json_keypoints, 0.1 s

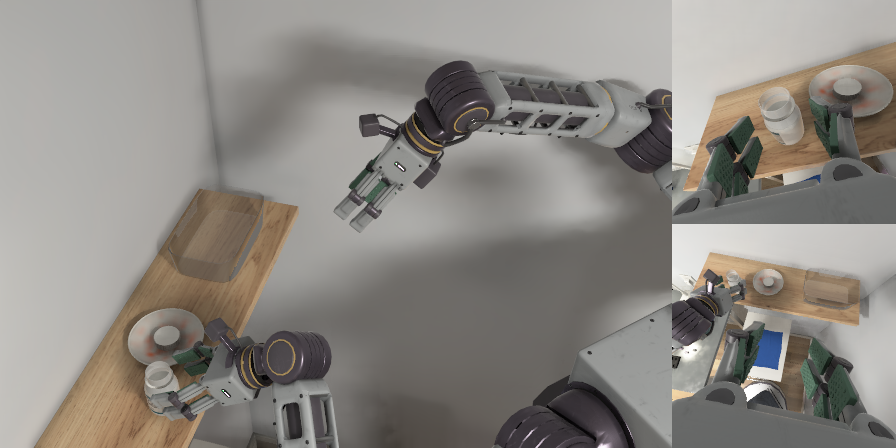R 456 296 291, 34 44 -84, 66 -74 -12, 60. L 457 617 59, 58 61 -54, 73 -69 -1, 73. Camera -308 763 1054, 65 -36 -67, -49 -87 0
{"right": {"points": [416.0, 243.5, 390.8, 429.9, 325.5, 295.4, 482.8, 266.0, 285.7]}, "left": {"points": [387.3, 542.8, 123.2, 490.3, 584.6, 58.5, 423.0, 648.4, 59.0]}}

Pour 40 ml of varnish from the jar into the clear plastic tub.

{"right": {"points": [416.0, 243.4, 390.8, 429.9, 325.4, 295.4, 482.8, 266.0, 285.7]}, "left": {"points": [402.8, 558.1, 107.5, 506.1, 600.0, 43.3, 438.9, 663.9, 43.8]}}
